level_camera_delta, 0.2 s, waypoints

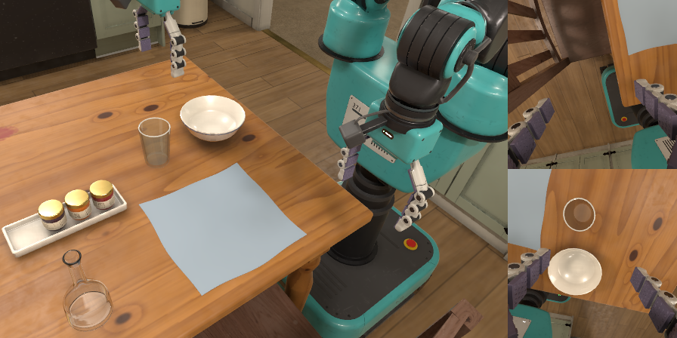R -147 440 768, 0 100 0, -65 0 76, 107. L 221 463 446, 0 100 0, -57 0 82, 107. Camera 657, 6 68 73, 100 -9 0

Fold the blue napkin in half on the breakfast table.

R523510461500473500495 L452508509500528500495
